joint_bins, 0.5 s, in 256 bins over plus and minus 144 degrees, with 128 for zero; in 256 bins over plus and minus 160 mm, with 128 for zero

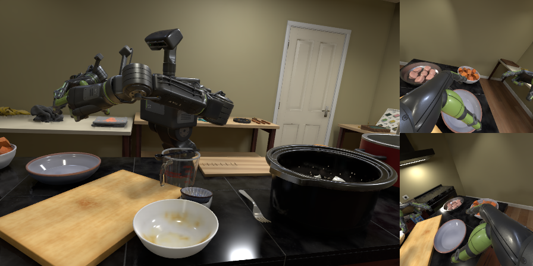R joints 88 32 -76 121 42 -63 125, 477 68 214, 16 80 -57, 99 -15 6, 96, tips 15 -12 123, 24 106 124, 6 106 125, -10 40 66, -21 39 59. L joints 83 63 -66 68 137 -72 1, 537 303 214, -23 -78 -57, -94 33 -6, 96, tips 15 12 123, 24 -104 125, 6 -106 125, -9 -40 66, -21 -39 60. Torso joints 470. Base. Camera 779 1001 325, -69 -69 -22, -71 69 8

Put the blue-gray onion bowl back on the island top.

129 129 129 130 130 127 128 254 128 128 128 128 128 128 128 128 128 128 128 128 128 128 128 129 129 128 130 128 128 130 255 128 128 128 128 128 128 128 128 128 128 128 128 128 128 128 128 128 128 128
